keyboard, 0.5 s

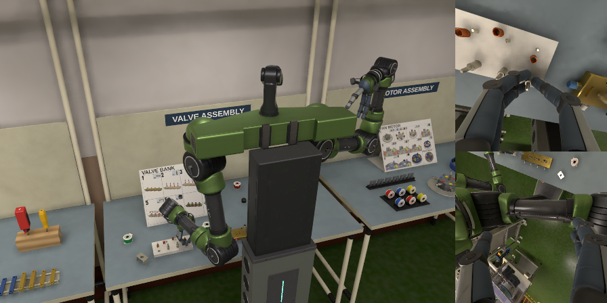R 527 596 1444, -42 85 -32, 63 53 57, 126, tips 0 -75 146, 12 74 147, -12 74 147. L -202 1251 1386, 0 100 0, 88 0 47, 1, tips 0 9 145, 12 -8 147, -12 -9 147. Base. Camera 2111, 0 48 88, 100 0 0

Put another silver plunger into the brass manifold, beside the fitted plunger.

L> d64 r65 w14 i1 e2 x1
